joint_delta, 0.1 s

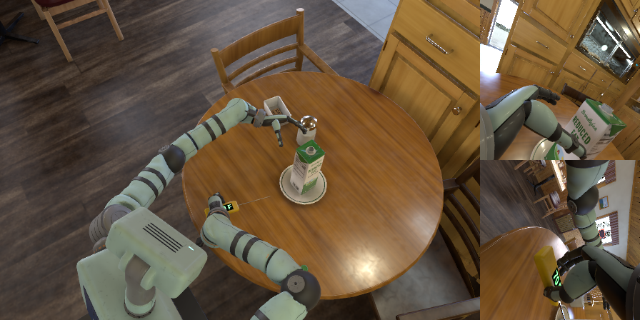R joints 117 20 -90 108 -156 61 -140, 423 198 133, 41 8 -91, 21 96 17, 31, tips 13 15 104, 20 58 105, 5 58 106. L joints 70 48 -23 43 143 -66 24, 742 262 196, 2 -97 -25, -100 -2 0, 81, tips 13 10 103, 18 -89 104, 4 -89 106. Torso joints 140. Camera 178 -302 1320, 28 44 -85, 84 -55 -1

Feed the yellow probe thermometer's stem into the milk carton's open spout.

R503509545477513512539485t501520496i499491498m500490496 Lt500500500i500500501m500500500
